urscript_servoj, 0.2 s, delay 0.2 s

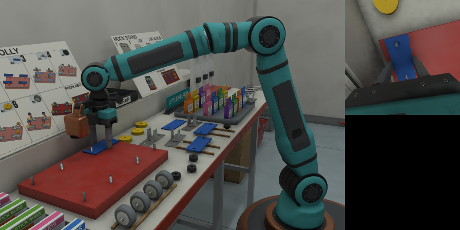R joints -33 15 91 0 73 -55, 682 408 44, 0 1 -100, -100 3 0, 53. Base. Camera 38 1196 447, 41 -86 -30, -90 -43 -2
servoj([-0.5793, 0.2636, 1.5919, 0.0056, 1.2752, -0.9632])
rq_move(133)
set_base([0.000, 0.000, 0.0000])

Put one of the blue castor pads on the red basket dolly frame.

servoj([-0.5789, 0.2622, 1.5973, 0.0060, 1.2656, -0.9645])
rq_move(100)
